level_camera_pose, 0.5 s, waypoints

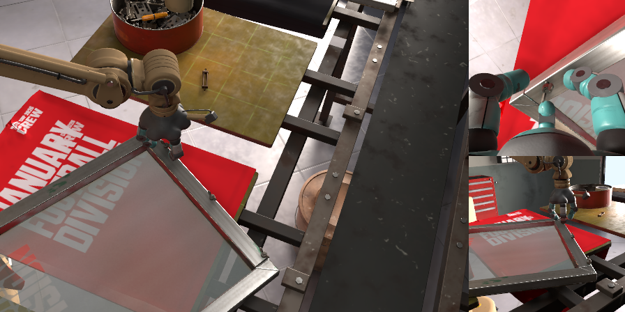R -97 947 711, 0 100 0, -50 0 -86, 45, tips 0 -33 120, 28 16 120, -29 16 120. Camera 1001, 5 81 58, 100 -6 0
R476737428500600500450500414045t500500500i500500500m500500500

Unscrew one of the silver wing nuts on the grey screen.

R476737428500600500451500413027t500510500i491495500m508495500
